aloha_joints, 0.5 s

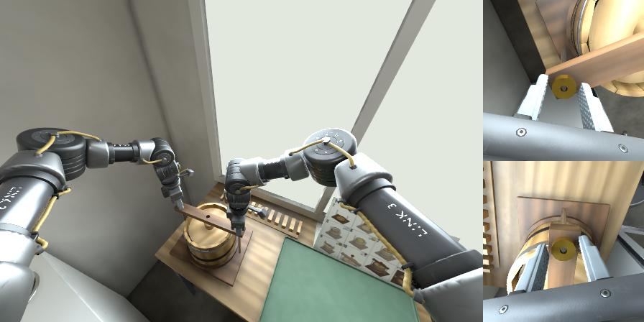R joints 94 -11 -118 82 -62 7 93, 477 48 256, 0 0 -100, -100 -1 0, 40. L joints 94 36 -119 85 -64 5 -93, 564 332 258, 0 0 -100, -80 -61 0, 40. Torso joints 932. Base. Camera 136 8 860, 78 7 -62, 9 -100 0
[1.636, 0.624, -2.073, 1.485, -1.113, 0.089, -1.622, 0.37, 1.634, -0.196, -2.062, 1.429, -1.081, 0.130, 1.629, 0.37, 0.932, 0.000, 0.000, 0.000]

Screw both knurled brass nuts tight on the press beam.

[1.544, 0.654, -1.892, 1.454, -1.233, 0.020, -0.599, 0.37, 1.683, -0.223, -2.149, 1.446, -0.984, 0.179, 0.580, 0.37, 0.933, 0.000, 0.000, 0.000]
